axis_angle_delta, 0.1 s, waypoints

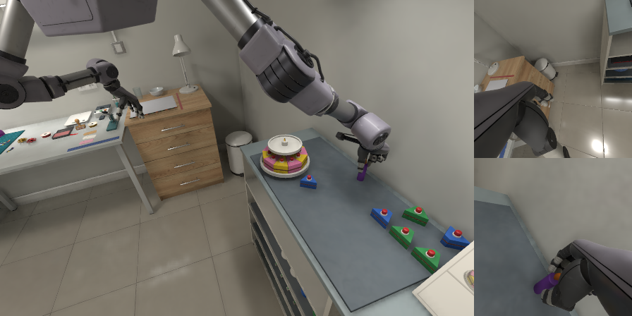R 313 -656 74, 0 0 -100, 96 -27 0, 32, tips 15 23 124, 23 70 125, 5 70 125, -11 40 66, -27 38 59. L 167 305 212, -33 4 -94, -94 5 34, 96, tips 15 12 123, 26 -105 124, 5 -106 125, -16 -106 122, -40 -102 103. Base. Camera -419 -599 604, 69 43 -58, 46 -88 -11

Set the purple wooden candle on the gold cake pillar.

right position: -0.1 -0.1 0.1; rotation: -0.66 0.36 -0.66 0.2; gripper: 2.2; thumb: 0.0 0.5 0.0; index: 0.0 -0.5 0.0; middle: 0.0 -0.5 0.0; ring: 0.0 0.1 -0.1; little: 0.0 0.0 0.0
left position: 0.0 0.0 0.0; rotation: -0.11 -0.98 -0.16 0.6
base: 0.0 0.0 0.0
